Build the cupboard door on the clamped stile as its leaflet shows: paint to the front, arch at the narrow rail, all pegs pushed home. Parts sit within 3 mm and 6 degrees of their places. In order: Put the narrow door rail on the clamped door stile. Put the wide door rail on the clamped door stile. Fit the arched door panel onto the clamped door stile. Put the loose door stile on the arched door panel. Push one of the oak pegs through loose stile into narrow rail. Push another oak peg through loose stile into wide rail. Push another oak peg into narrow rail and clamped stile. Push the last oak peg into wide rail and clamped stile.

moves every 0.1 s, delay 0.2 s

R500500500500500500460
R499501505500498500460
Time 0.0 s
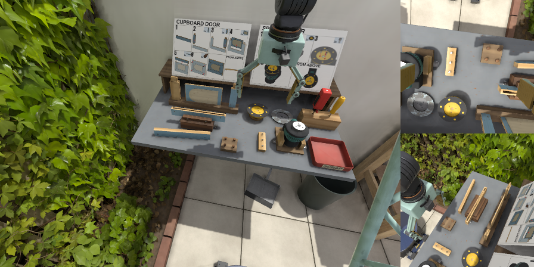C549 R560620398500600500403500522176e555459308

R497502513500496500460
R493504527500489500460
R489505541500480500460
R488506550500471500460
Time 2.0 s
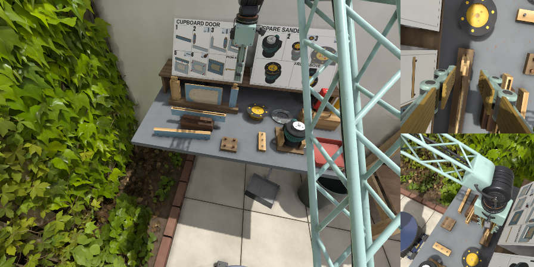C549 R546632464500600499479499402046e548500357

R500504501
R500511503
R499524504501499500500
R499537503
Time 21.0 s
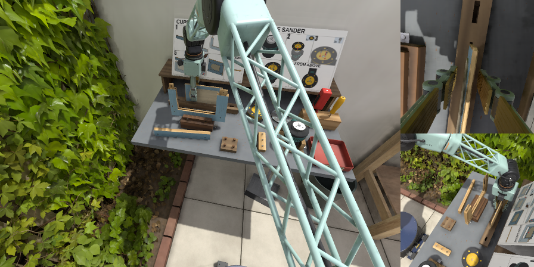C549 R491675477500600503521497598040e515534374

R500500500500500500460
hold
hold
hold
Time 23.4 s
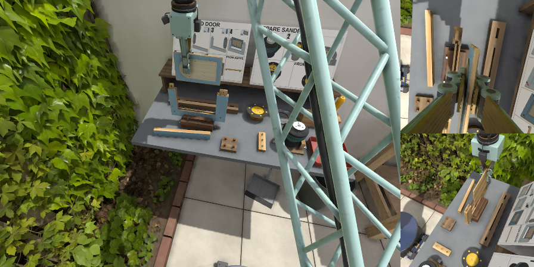C549 R483614447498600505521496598008e517486340

R499517494
R500522500
R500515500
R500506499
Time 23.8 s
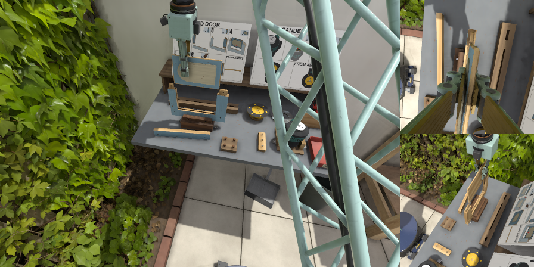C549 R482617441497600501521500598008e517483336

hold
hold
hold
R499502500
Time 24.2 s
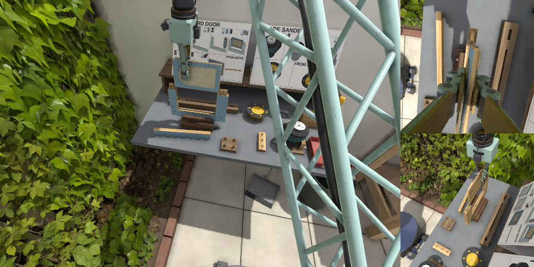C549 R482619441497600501521500598008e516485338

R498505500
R499506500501500499500
R500505500
R502503499501500500500
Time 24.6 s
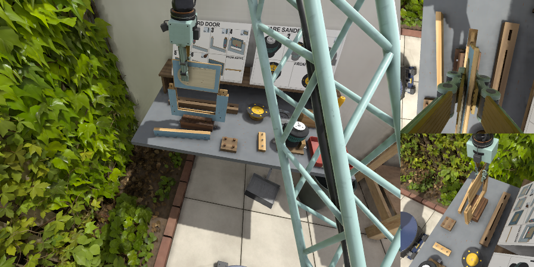C549 R482621441497600501521500598008e516485338

R503503499
R503503500
R500504501
R498507501499500499500
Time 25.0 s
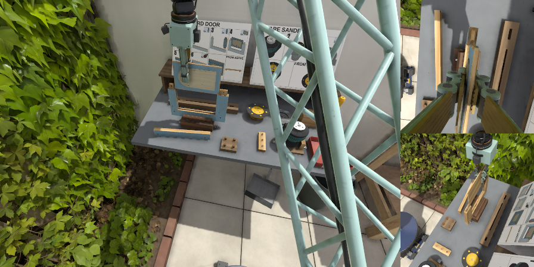C549 R482622440498600502521499598008e516485338

R498507500499500498500
R498504500
hold
hold
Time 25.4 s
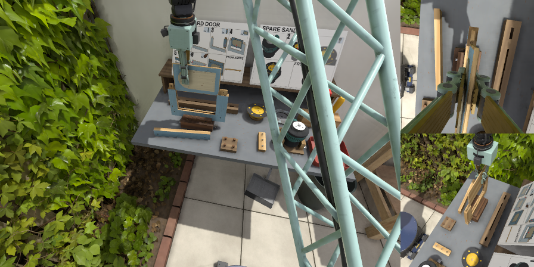C549 R482625441499600501521499598008e515487339

hold
R500508500
R501517501
R500529501
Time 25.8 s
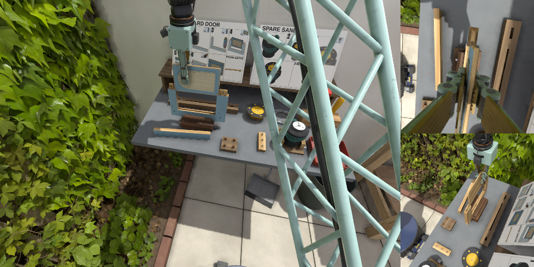C549 R482625441499600501521499598008e515487340

R499536501
R499539501
R499538500
R500534499
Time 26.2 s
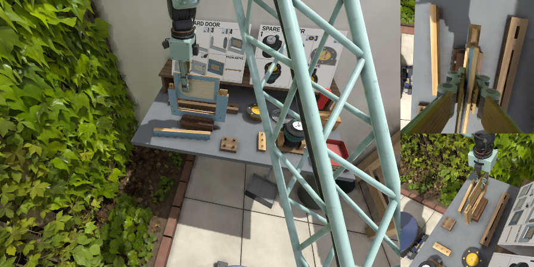C549 R481638441499600500521500598008e513491344

R500530500
R500521500
R500514500
R500510500
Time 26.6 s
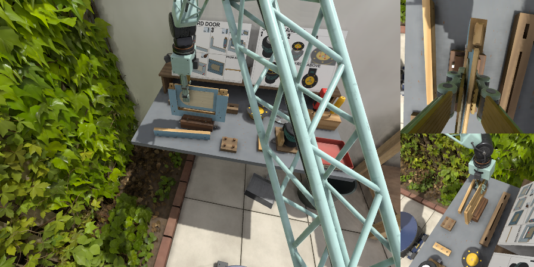C549 R481653441499600501521500598008e511498349

R501510500
hold
R500502501
hold
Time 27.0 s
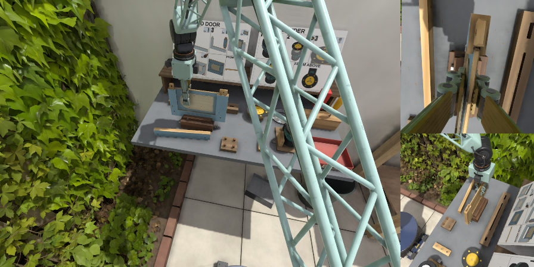C549 R481657441499600501521500598008e511500351

R500502500501500499500
hold
hold
R500502501500500500540
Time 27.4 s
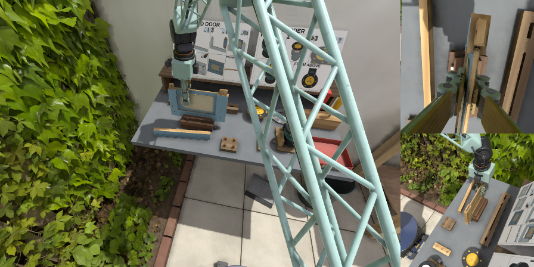C549 R481657441499600501521499598008e511501351

hold
hold
hold
hold
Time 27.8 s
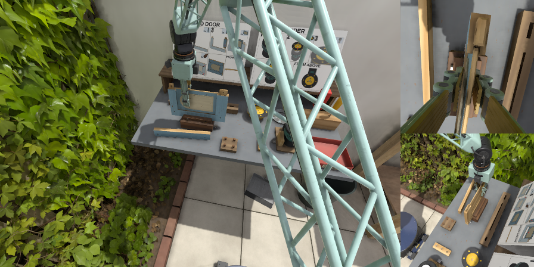C549 R481657441499600501521499598024e511500351

hold
R500499500
R500492500
R501482500500499500500
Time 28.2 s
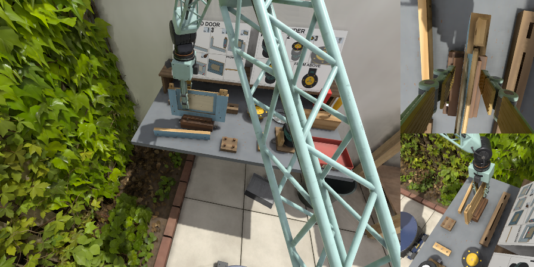C549 R481657441499600501521499598048e511500351

R503468501500493500500
R505458502500485499500
R506456501499475499500
R506461498499467499500
